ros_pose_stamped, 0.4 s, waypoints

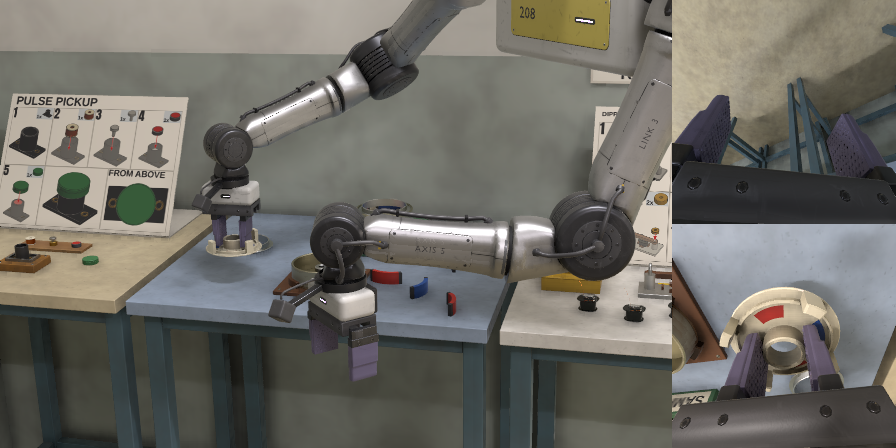R 353 -578 76, 1 -1 -100, 73 -69 1, 36. L 449 0 81, 0 0 -100, 0 -100 0, 94. Camera 1120 1227 710, -46 -84 -30, -87 49 -3
right_pose: {position: {x: 0.3530, y: -0.5784, z: 0.0760}, orientation: {x: 0.919, y: 0.395, z: 0.001, w: 0.004}}
right_gripper: {position: 0.0365}
left_pose: {position: {x: 0.4485, y: -0.0003, z: 0.0811}, orientation: {x: 1.000, y: 0.000, z: 0.000, w: 0.000}}
left_gripper: {position: 0.0940}

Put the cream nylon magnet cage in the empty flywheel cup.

right_pose: {position: {x: 0.2982, y: -0.5130, z: 0.0860}, orientation: {x: 0.748, y: 0.663, z: 0.001, w: 0.002}}
right_gripper: {position: 0.0238}
left_pose: {position: {x: 0.4487, y: 0.0001, z: 0.0808}, orientation: {x: 1.000, y: 0.001, z: 0.000, w: 0.000}}
